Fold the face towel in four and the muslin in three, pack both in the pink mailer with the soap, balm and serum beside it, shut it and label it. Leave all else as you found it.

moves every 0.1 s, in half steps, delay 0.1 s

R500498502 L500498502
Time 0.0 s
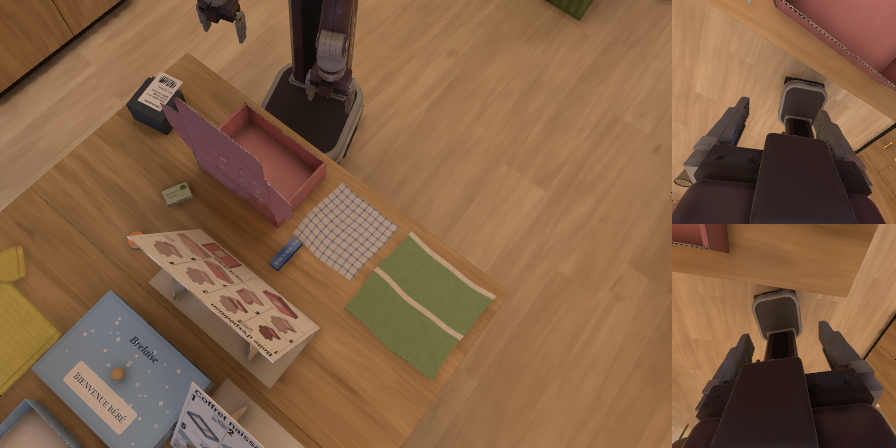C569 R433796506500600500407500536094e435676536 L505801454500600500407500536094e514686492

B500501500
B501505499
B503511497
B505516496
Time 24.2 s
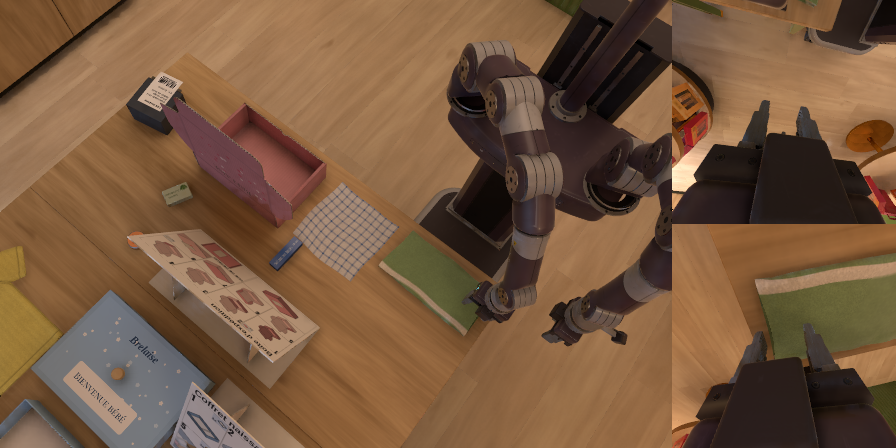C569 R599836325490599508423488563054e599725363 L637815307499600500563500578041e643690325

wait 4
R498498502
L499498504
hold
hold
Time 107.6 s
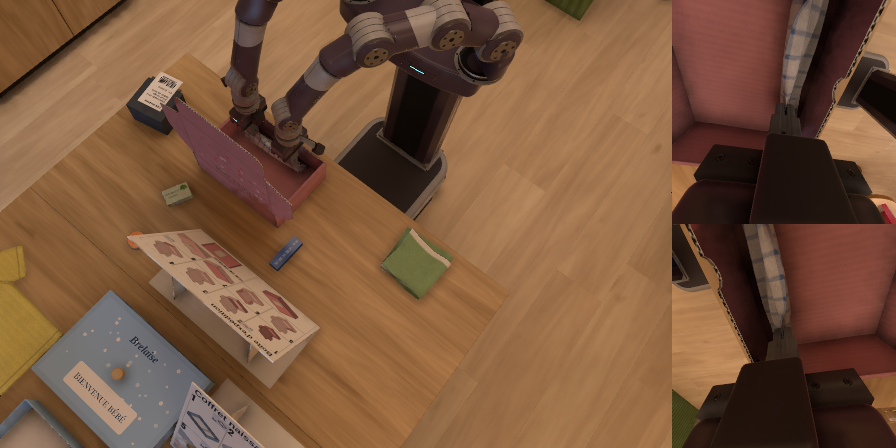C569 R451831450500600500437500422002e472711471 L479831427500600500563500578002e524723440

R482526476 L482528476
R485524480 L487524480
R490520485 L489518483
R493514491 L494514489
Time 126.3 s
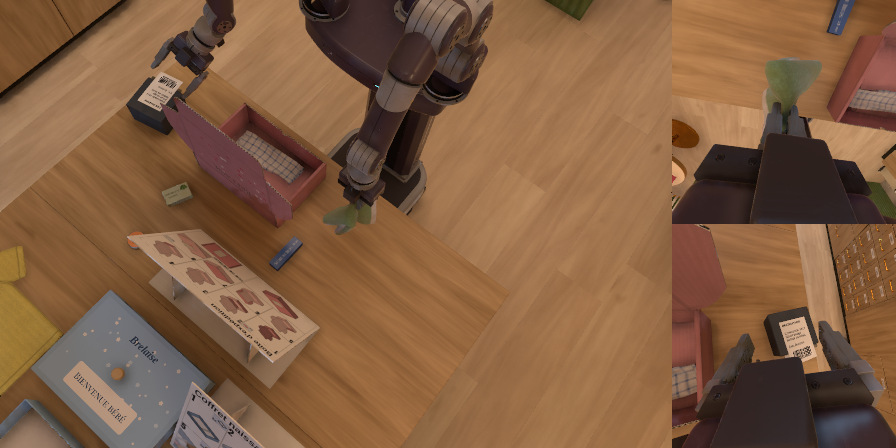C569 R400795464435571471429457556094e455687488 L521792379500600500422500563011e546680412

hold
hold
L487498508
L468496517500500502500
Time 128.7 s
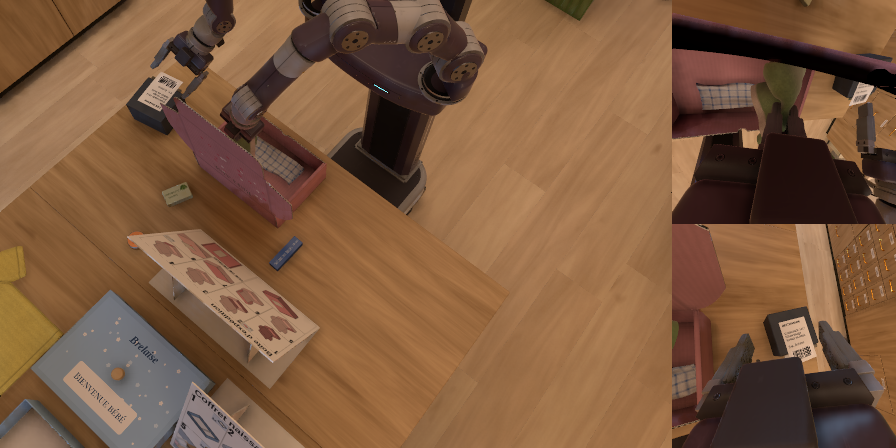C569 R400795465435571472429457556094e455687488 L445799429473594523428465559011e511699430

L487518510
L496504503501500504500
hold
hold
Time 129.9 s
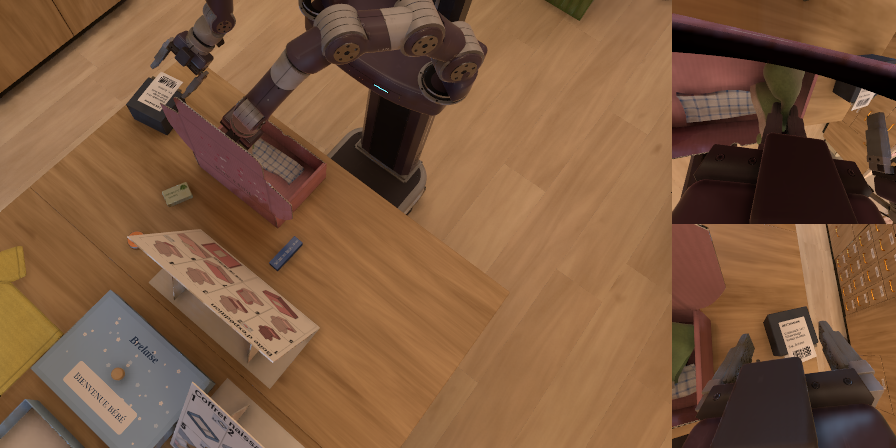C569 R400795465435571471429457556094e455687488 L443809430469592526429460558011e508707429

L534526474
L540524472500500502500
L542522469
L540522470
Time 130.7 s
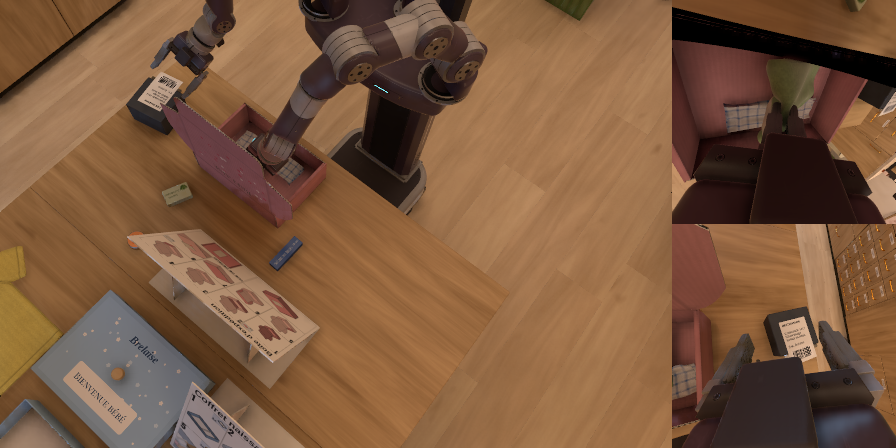C569 R400795465435571471429458556094e455687488 L457820419469591526429459558011e513711420

L540528472498500498500
L536530474498500498500
L533534475497498496500
L531536475495498495500
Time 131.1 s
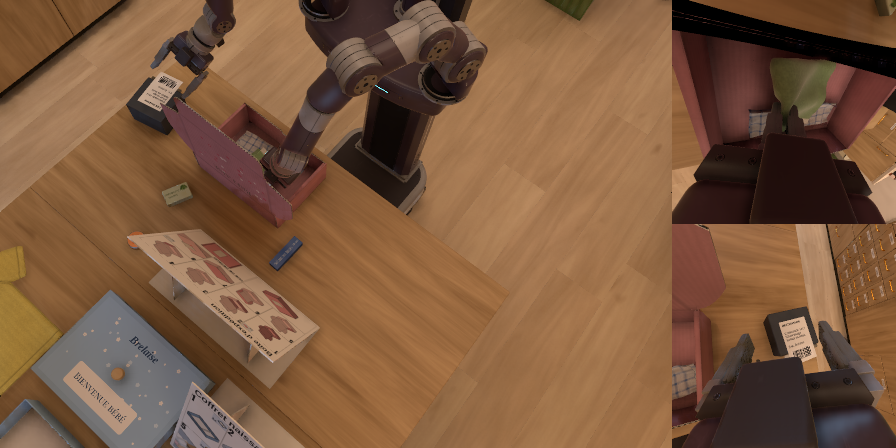C569 R400795465435571471429457556094e455687488 L466827412471592524428462558011e515714416

L529536477495500495500
L526534482495500495500
L520530487495500495500
L515522490495500497500
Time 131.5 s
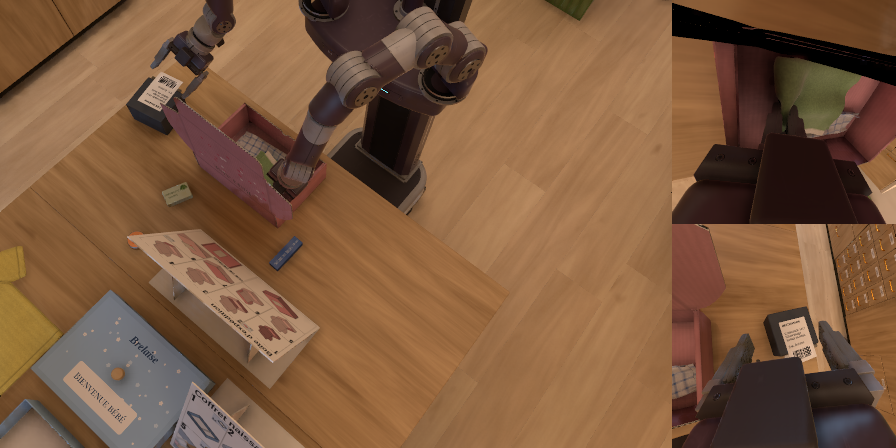C569 R400795465435571471429457556094e455687488 L471834408474594522427466559011e515719412

L511516494
L506506499498500498500
L504500499
hold
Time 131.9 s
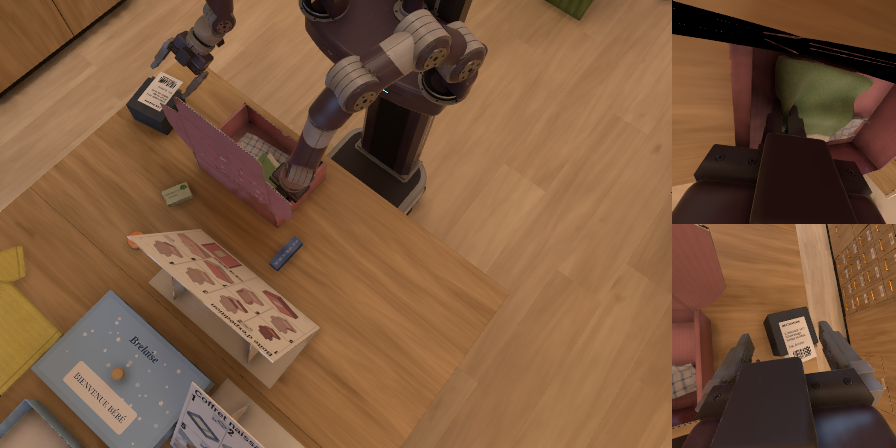C569 R400795465435571471429457556094e455687488 L472838406476595520426469560011e514722412

hold
L502498502495500493506
L502498502492500489515
L502498502490500487500
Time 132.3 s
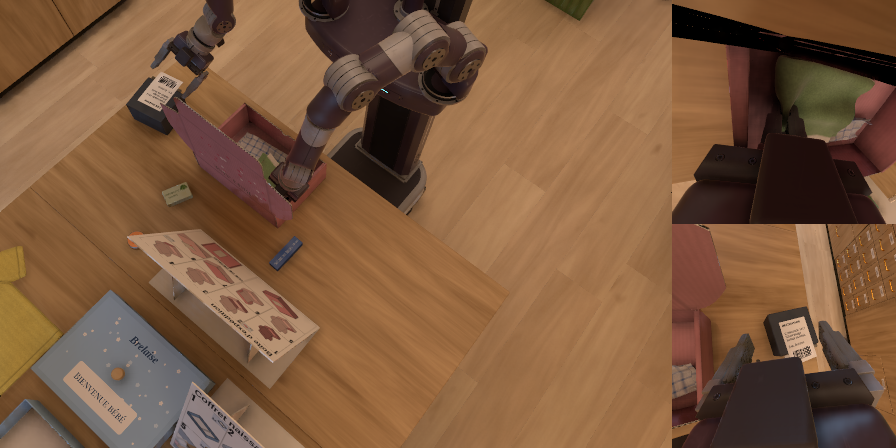C569 R400795465435571471429457556094e455687488 L472838406479596518425472561025e513721412

L502498500488500488497
L502496500488500488500
L502494502490500487509
L502494502490500487500
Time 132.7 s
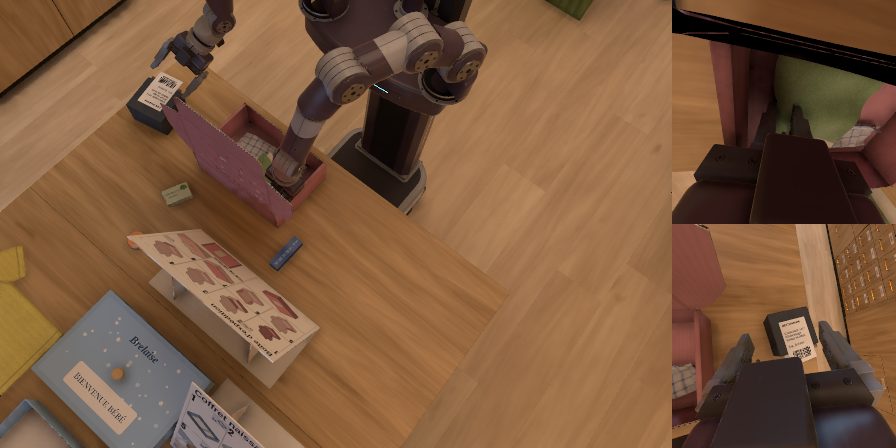C569 R400795465435571471429457556094e455687488 L472838406488599510423484562023e509719415

L504492499490500487503
L504482497493500491500
L504468497495500495504
L504452501495500495500
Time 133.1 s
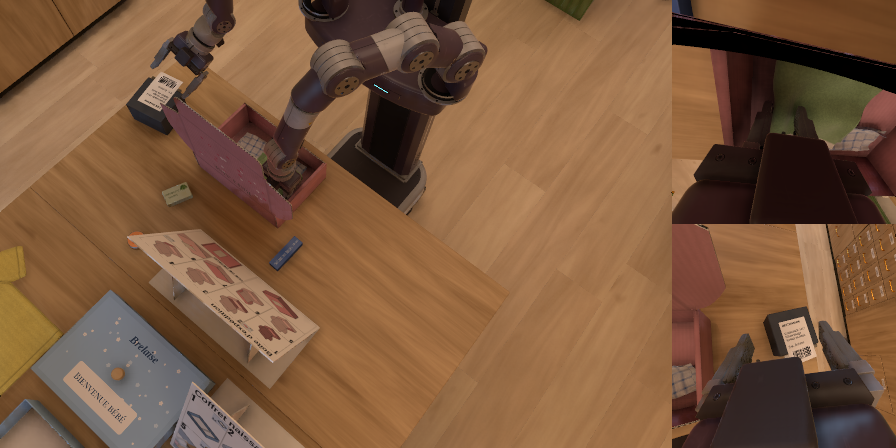C569 R399795465435571471429457556094e455687488 L472835406495600504423494563038e507718418

L503440504495500495504
L503434508495500495500
L502434510
L502446512499500496500
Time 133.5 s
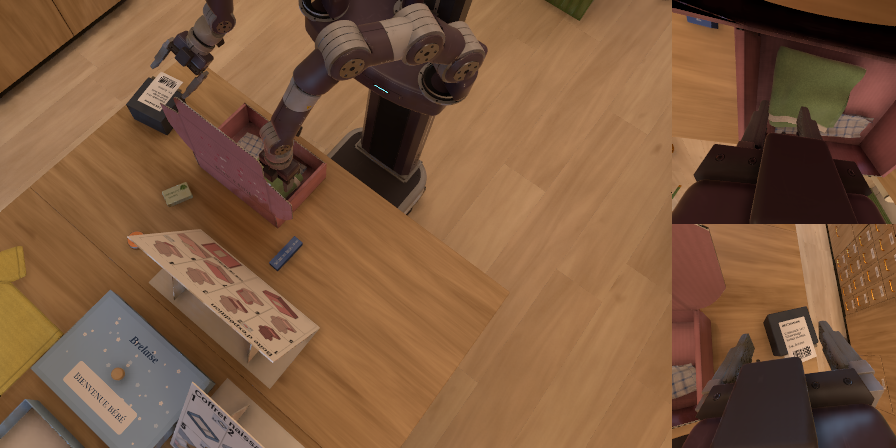C569 R400795465435571471429457556094e455687488 L473822407499600500422499563042e509708421

L504460512499500496500
L505478507
L505492503500500500505
hold
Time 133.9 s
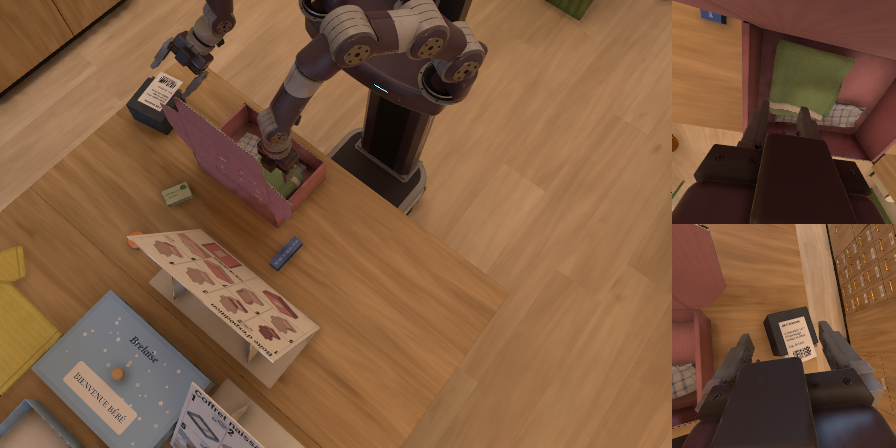C569 R400795465435571471429457556094e455687488 L473815409500600500422500563042e511702424

hold
L502498500500500500497
hold
hold
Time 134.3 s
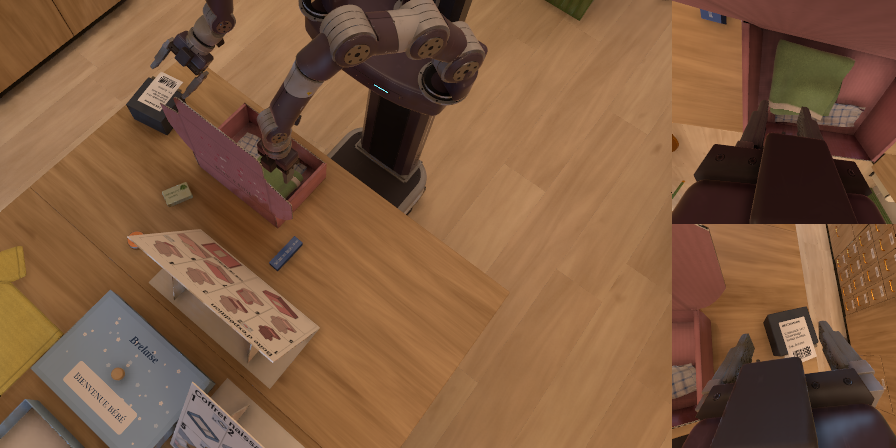C569 R400795465435571471429457556094e455687488 L473815409500600500422500563044e511702424

L509494495499502504500
L518490487495502509500
L527486476494504513500
L531484467491506518505
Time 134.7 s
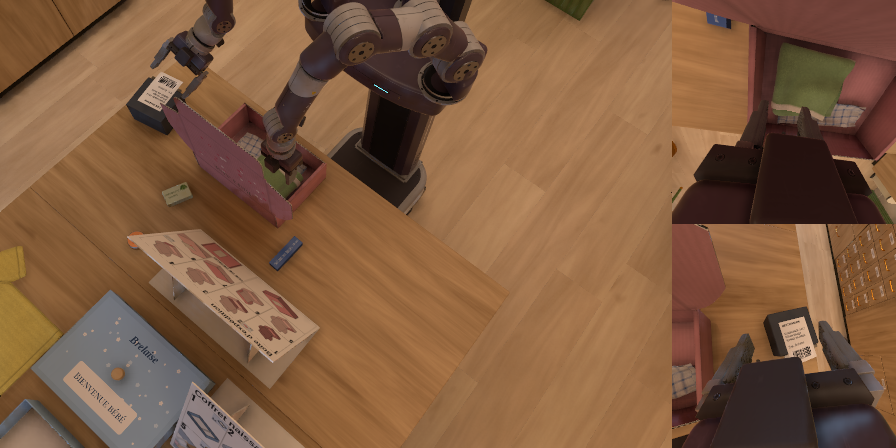C569 R399795465435571471429458556094e455687488 L475814407496600498423498564044e513700423

L536488460487508520500
L540494455485508521500
L539496451483506519500
L535496452482506517505
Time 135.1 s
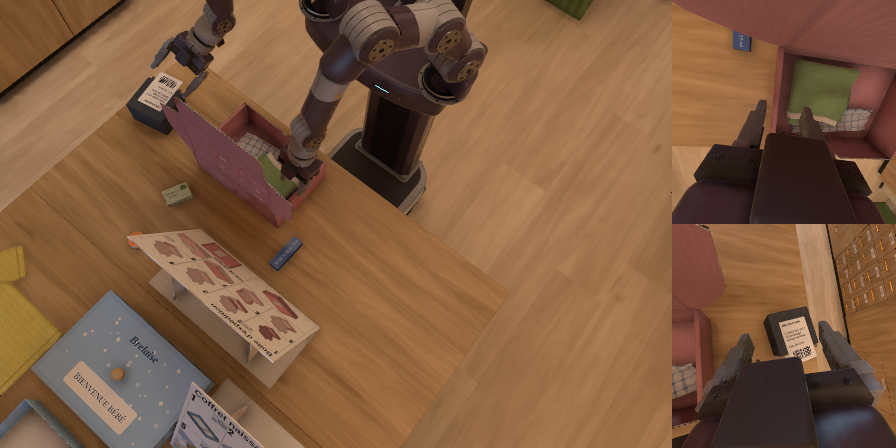C569 R400795465435571471429457556094e455687488 L481812399483598490427494568049e520694420

L529504455484506515500
L529512453484504513500
L527514455481502511500
L519514465485500508500
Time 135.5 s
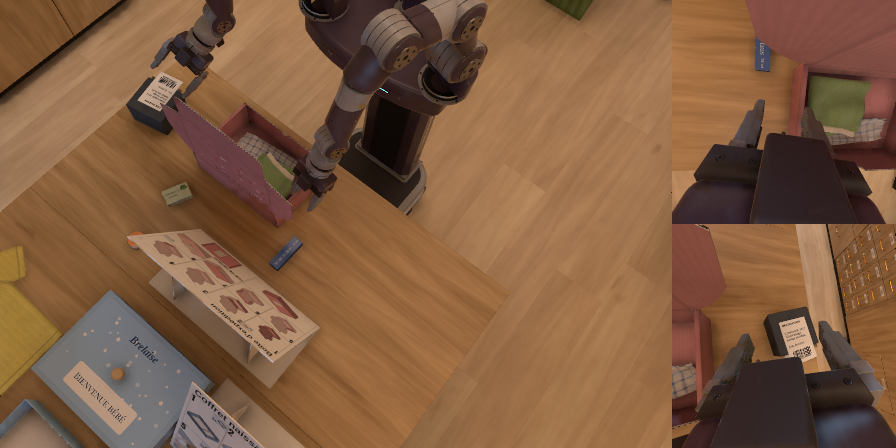C569 R400795465435571471429458556094e455687488 L488814388470593479431494572054e531698419

L510514474487500508500
L507514477489502506505
L507514477491502505500
L504516475491502505497
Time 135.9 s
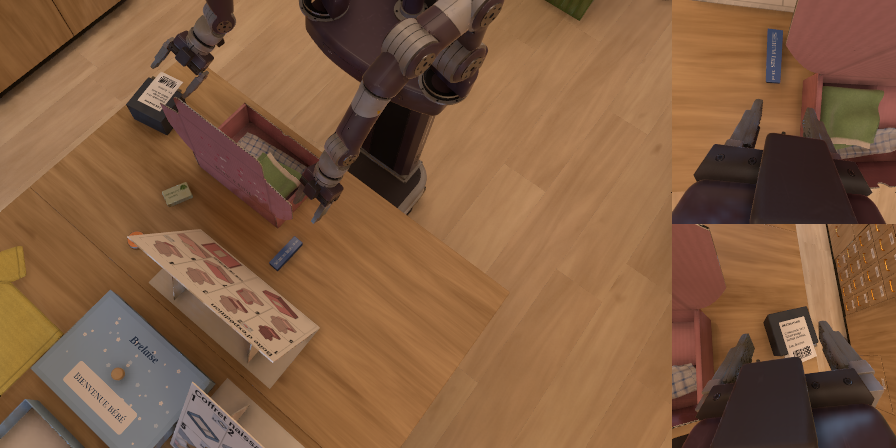C569 R400795465435571471429458556094e455687488 L490818383464589472433496574059e541708423

Re498500500 L499530466489502508500e502542490
L491544455485500508500e483548470
Re500500500 L482552452487500508500e466550461
Re498500500 L475554455489502506500e461552459
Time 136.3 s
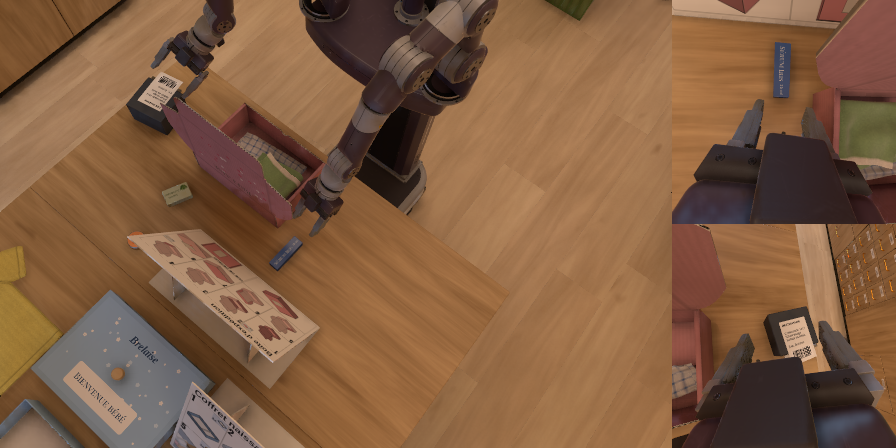C569 R400795465435571471429457556094e454687488 L488826375460585465433499575056e541717420

L470552466493502505500
L472548476
L477536485
L485526492
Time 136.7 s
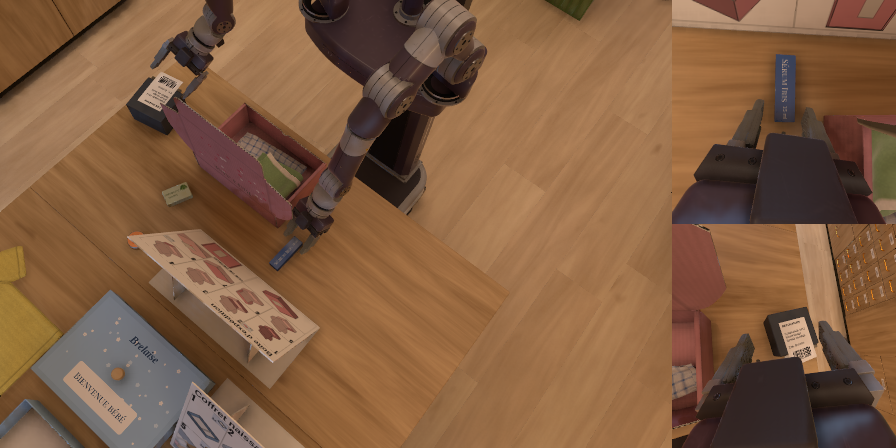C569 R400795464435571471429457556094e454687488 L482837368457582463434500575056e534728413

L491514497
hold
hold
hold
L502498500500500500495
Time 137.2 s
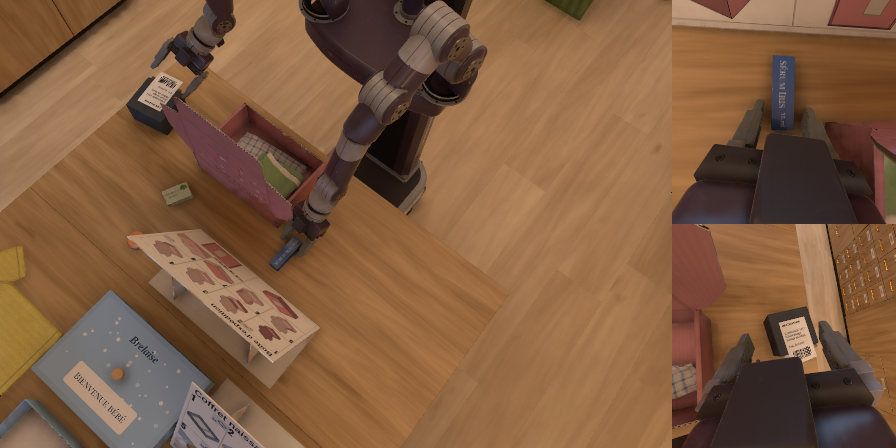C569 R400795465435571471429457556094e454687488 L480840367457582462434500575056e532733412

hold
L502498500500500500495
hold
L502498502500500500495
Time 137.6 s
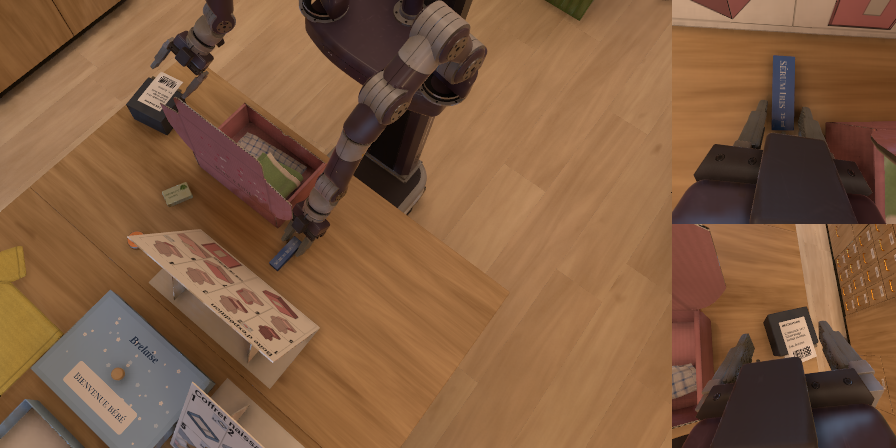C569 R400795465435571471429457556094e454687488 L480840367457582462434500575047e532733412

hold
L502498502500500500495
hold
L500498500500500500495
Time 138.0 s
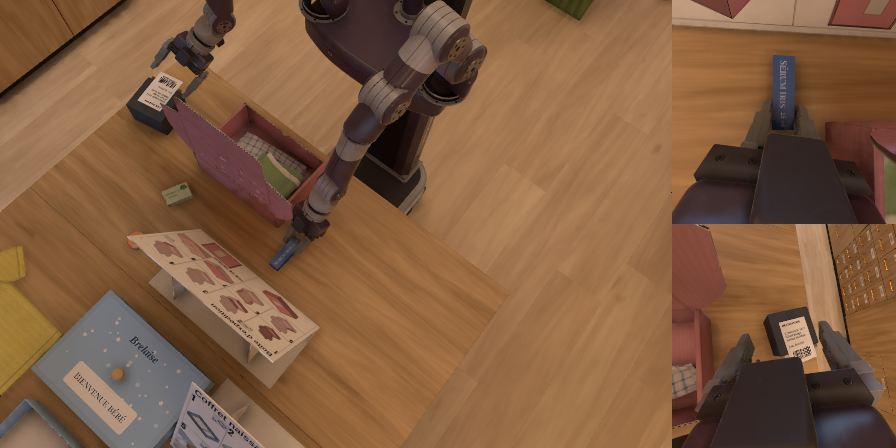C569 R400795465435571471429457556094e454687488 L480840367457582462434500575037e532732412

hold
L502498500500500500495
hold
L502498502500500502495
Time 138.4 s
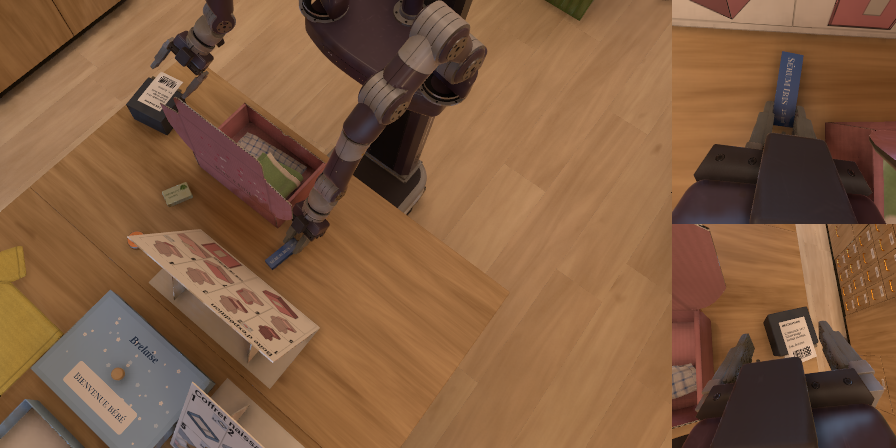C569 R400795465435571471429457556094e454687488 L480840367457582462434500575030e532732412

hold
L502498502500500500495
hold
L502498500
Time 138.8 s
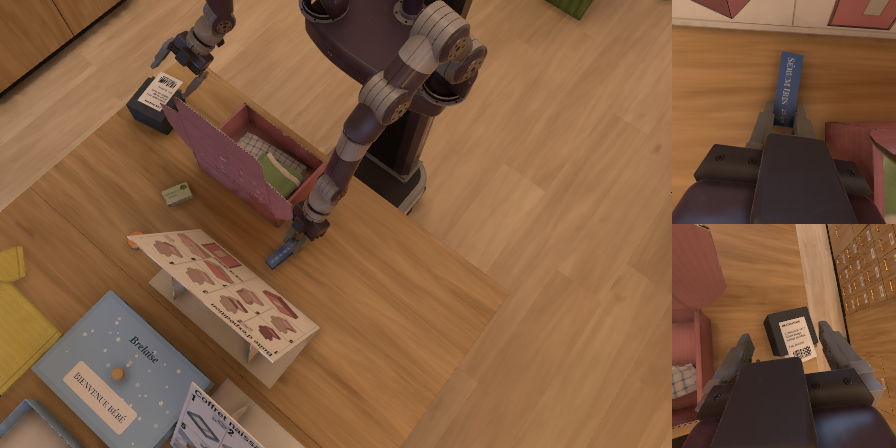C569 R400795465435571471429457556094e454687488 L480840367457582463434500575029e532732412

hold
hold
L507486505
L512470510
L519456519
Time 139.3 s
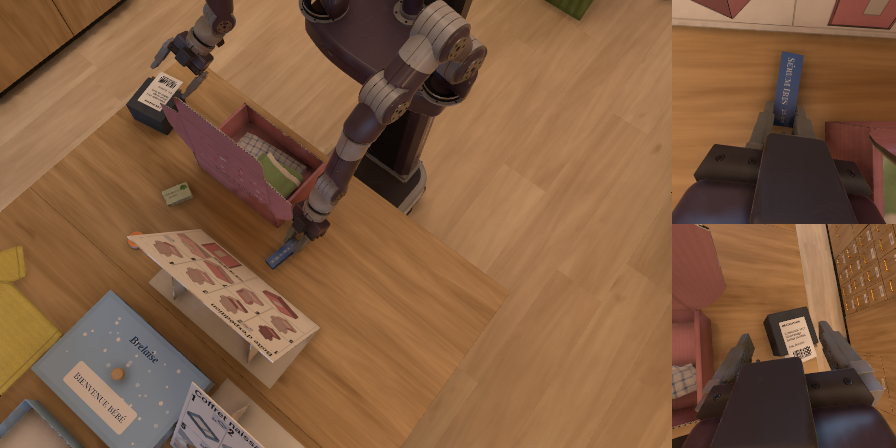C569 R400795464435571471429457556094e454687488 L480839367457582462434500575029e532731412

L527448528
Re502500500 L536440539500500500500e518432522
L544436550
Re502500500 L544440552500500500504e520426527
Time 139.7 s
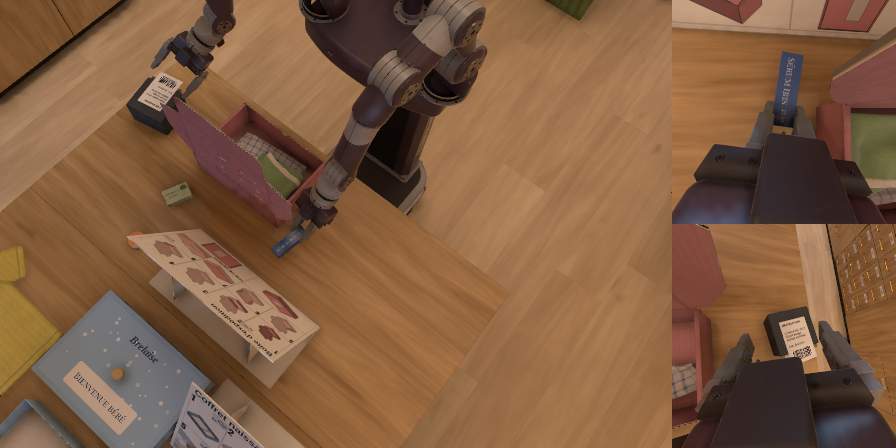C569 R400795465435571472429458556094e455687488 L486828373457582462434500575029e536720416

L541448552
L525456555
L506466562
L479472572
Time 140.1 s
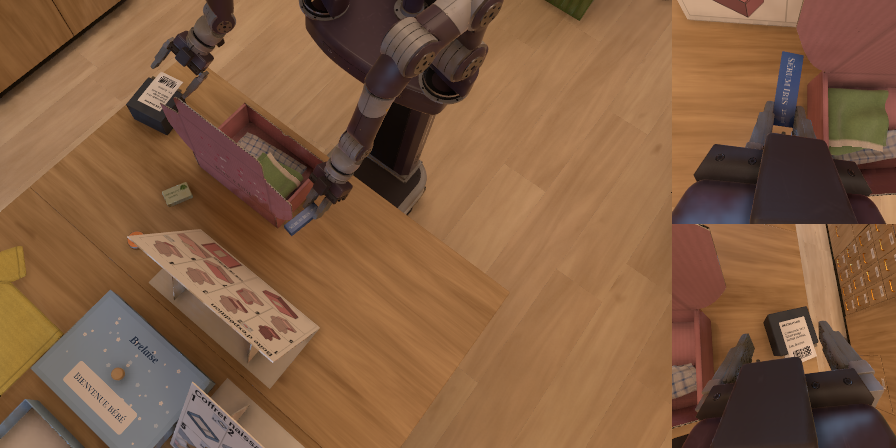C569 R400795465435571471429457556094e455687488 L493817383457582462434500575029e541706423

L458478581
L446486581
L441496574502498500500
L436508569504496497500
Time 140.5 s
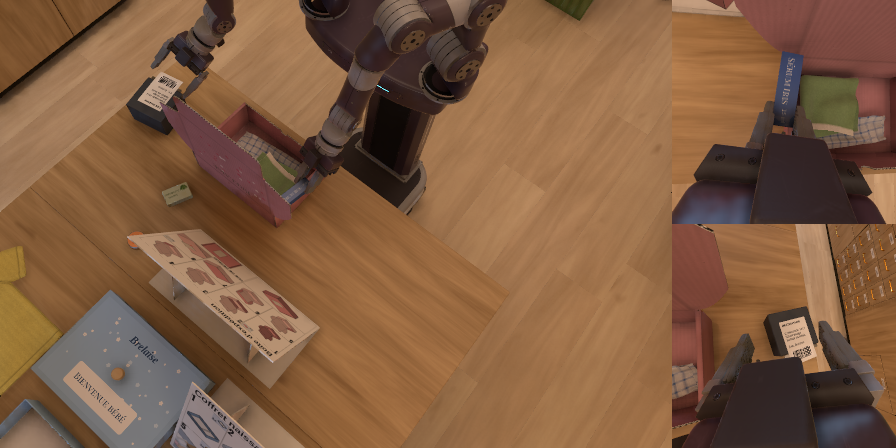C569 R400795465435571472429457556094e455687488 L488812398457582461434501575029e535701432

L433518565504494497500
L440528556504494497500
L452536544506492497500
L466548528506492497500
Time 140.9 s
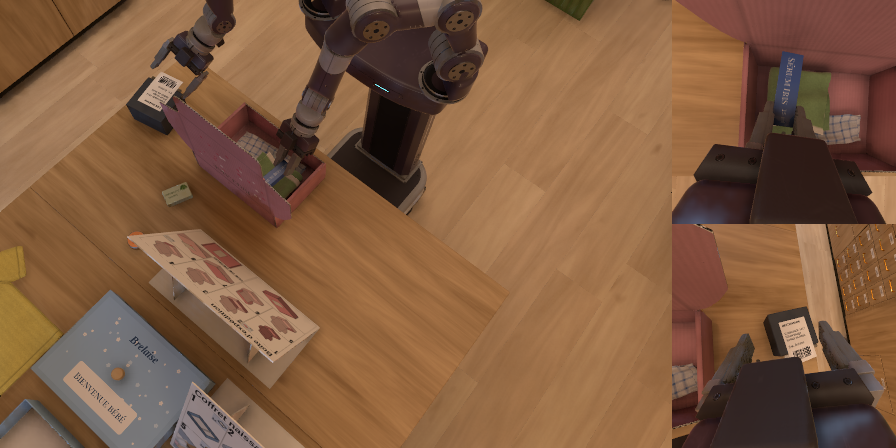C569 R400795465435571472429457556094e455687488 L472816413462584461430501571029e521703440

L476558516506494497500
L489554508506496497500
L496542503
L500522500502498500500
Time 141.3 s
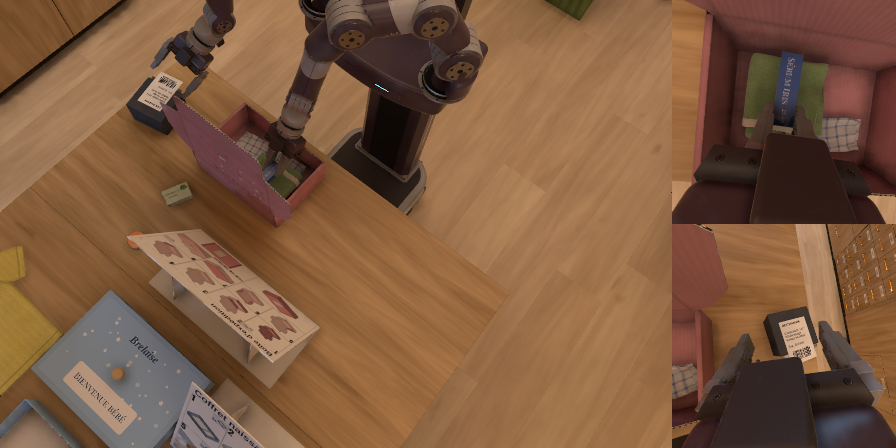C569 R400795465435571472429457556094e455687488 L467827417466586462426501568029e512713442

hold
L504500501
hold
hold
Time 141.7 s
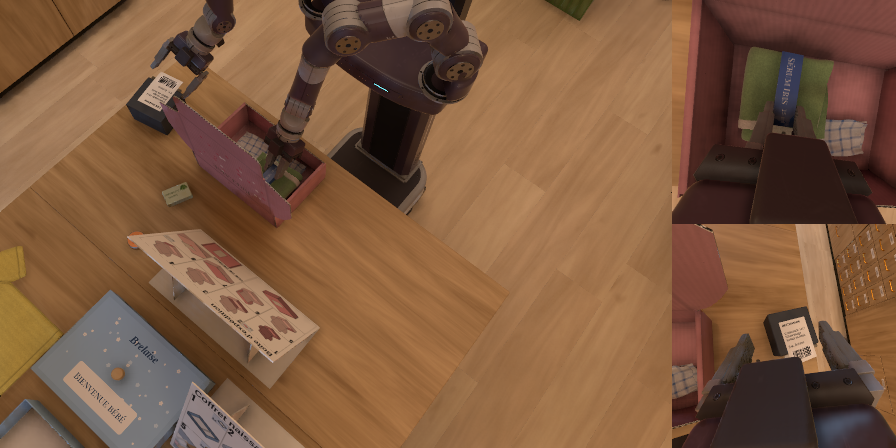C569 R400795465435571471429457556094e455687488 L466830417467587463426500567029e511716441

L502502500
L502506500
L502508500
L502506500
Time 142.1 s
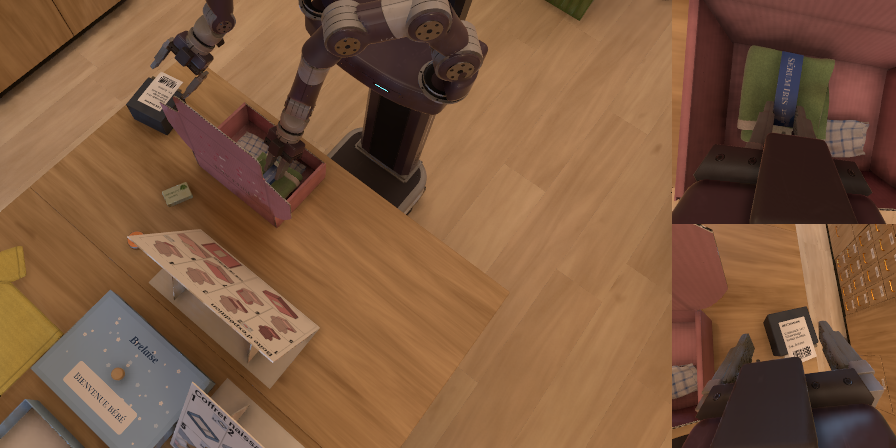C569 R400795465435571471429457556094e455687488 L466831417467587463426501567029e511717441

L502504500
hold
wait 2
L502498502500500500506
hold
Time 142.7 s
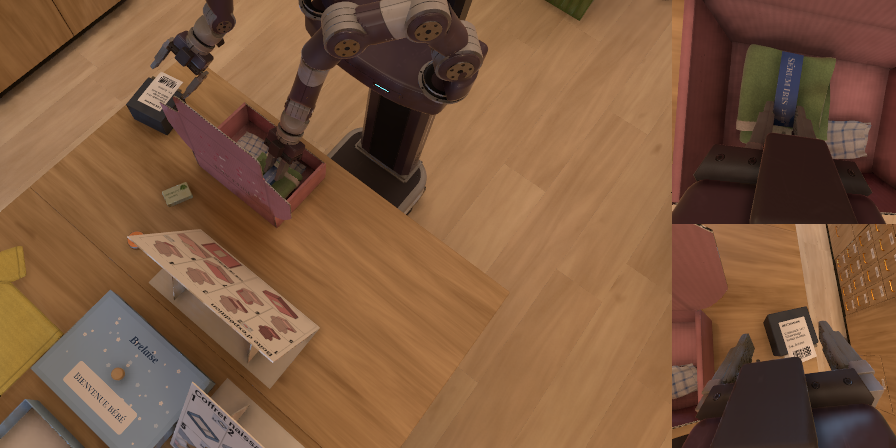C569 R400795465435571471429457556094e455687488 L466833417467587463426500567029e510718441

L502498500500500500521
hold
hold
hold
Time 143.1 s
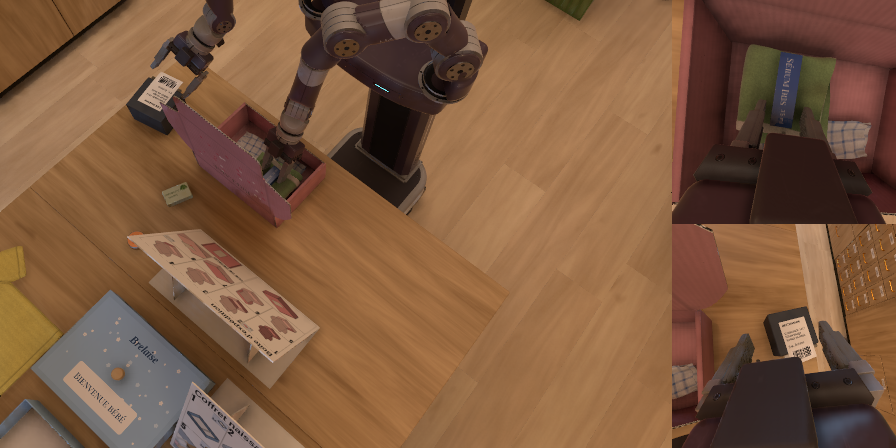C569 R400795465435571471429457556094e455687488 L466833417467587463426501567050e510718441

L505490503
L509476507
L512456510
L515438516
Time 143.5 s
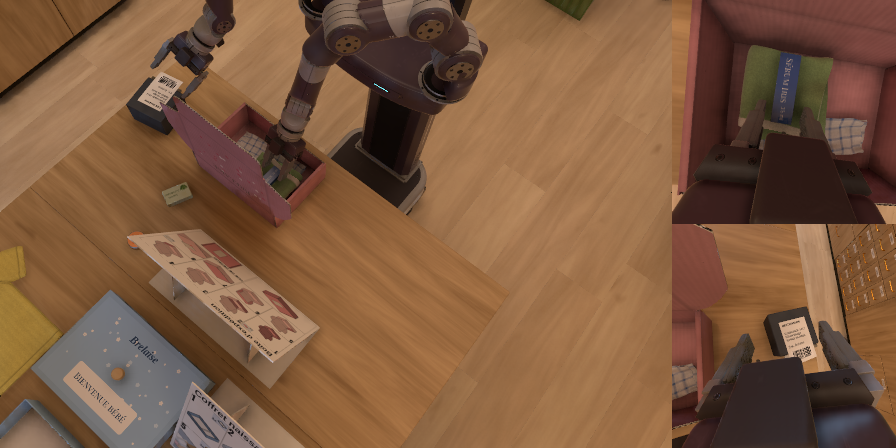C569 R400795465435571471429457556094e455687488 L467830418467587463426500567050e511716442

L522424513500500502500
L536416500501500504500
L552422486501500504500
L562436472501500504500
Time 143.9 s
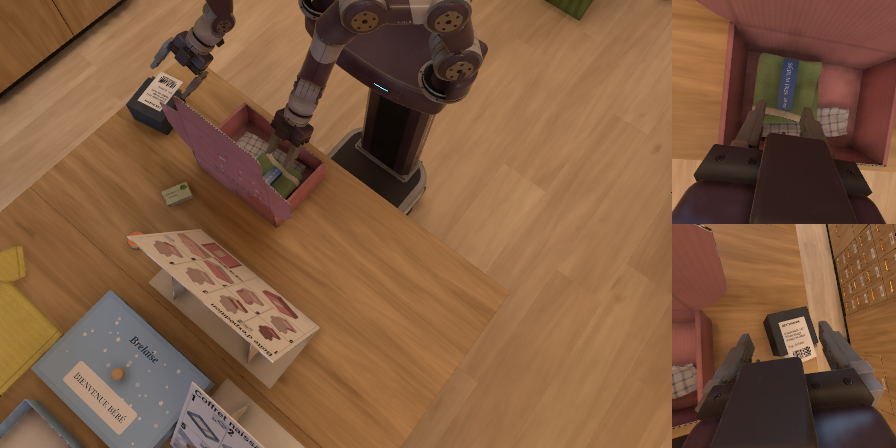C569 R399795465435571471429458556094e455687488 L473813419465586463426498568050e518701443

L571450463500498502500
L576460456500496500500e572462481
Re498500498 L581468451500494500500
L587474446500494500500e567474475
